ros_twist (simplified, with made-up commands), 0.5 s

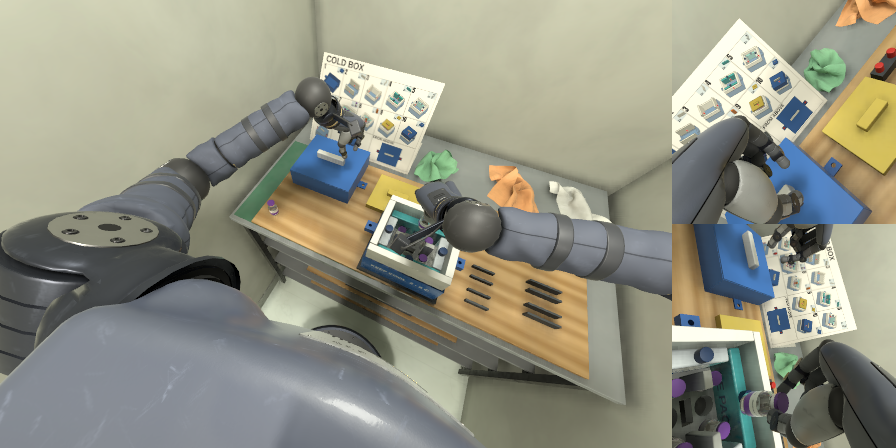R 474 -29 210, 31 -24 -92, 74 67 7, 7, tips 15 32 124, 16 63 125, 7 45 63, -10 42 57, -22 42 51. L 592 232 199, 0 0 -100, -94 33 0, 15, tips 15 -25 125, 15 -68 125, 6 -44 74, -10 -40 66, -22 -39 60. Base. Camera 110 32 684, 44 23 -87, 45 -89 0

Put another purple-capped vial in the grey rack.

right_twist: {linear: {x: 0.001, y: 0.006, z: -0.025}, angular: {x: 0.01, y: -0.02, z: 0.00}}
right_gripper: {position: 0.000}
right_thumb: {thumb_x: 0.000, thumb_y: 0.000, thumb_z: 0.000}
right_index: {index_x: 0.000, index_y: 0.000, index_z: 0.000}
right_middle: {middle_x: 0.000, middle_y: 0.000, middle_z: 0.000}
right_ring: {ring_x: 0.000, ring_y: 0.000, ring_z: 0.000}
right_little: {little_x: 0.000, little_y: 0.000, little_z: 0.000}
left_twist: {linear: {x: 0.001, y: 0.001, z: 0.000}, angular: {x: 0.00, y: 0.00, z: 0.00}}
left_gripper: {position: 0.015}
left_thumb: {thumb_x: 0.000, thumb_y: 0.000, thumb_z: 0.000}
left_index: {index_x: 0.000, index_y: 0.000, index_z: 0.000}
left_middle: {middle_x: 0.000, middle_y: 0.000, middle_z: 0.000}
left_ring: {ring_x: 0.000, ring_y: 0.000, ring_z: 0.000}
left_little: {little_x: 0.000, little_y: 0.000, little_z: 0.000}
cmd_vel: {linear: {x: 0.000, y: 0.000}, angular: {z: 0.000}}
